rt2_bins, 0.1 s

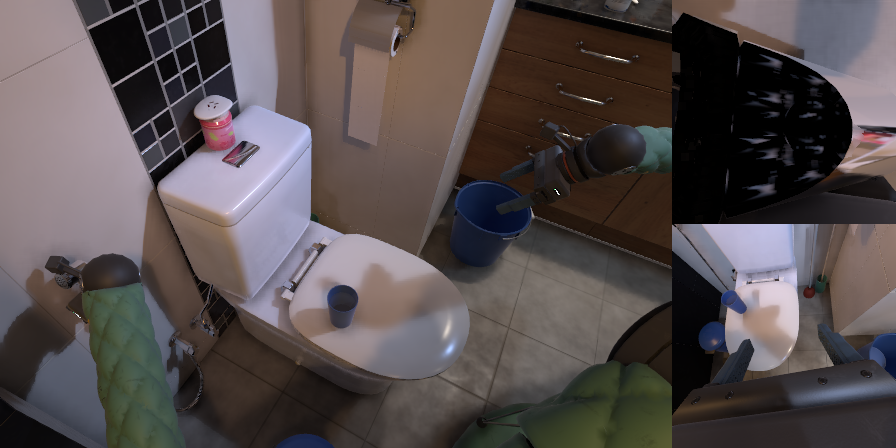R 542 67 788, 38 55 -74, 82 -57 0, 90. L 594 922 657, 43 43 -79, 70 -71 0, 38. Camera 58 604 1409, 61 -20 -77, -28 -96 3

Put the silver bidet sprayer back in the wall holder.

0 128 128 128 128 128 128 46 125 126 132 128 128 128 166
